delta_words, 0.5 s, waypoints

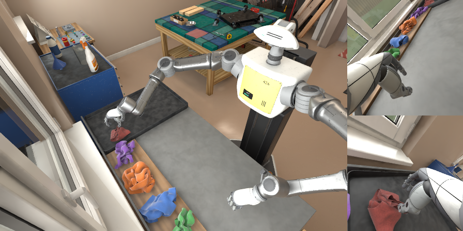R -463 972 885, -14 99 3, -97 -14 19, 47, tips 14 20 134, 26 84 136, 6 82 136, -11 44 71. L 229 979 359, 0 100 0, 100 0 2, 23, tips 14 -23 134, 17 -79 136, 7 -47 80, -11 -44 72. Base. Camera 1061, -5 72 70, 100 7 0

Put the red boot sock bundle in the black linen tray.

R right 2 down 30 tipright 2 close 19t501508499i500490498m500493498r500500499 L right 0 tipaway 0 open 1t500500500i500500500m500500500r499500499 B500500500
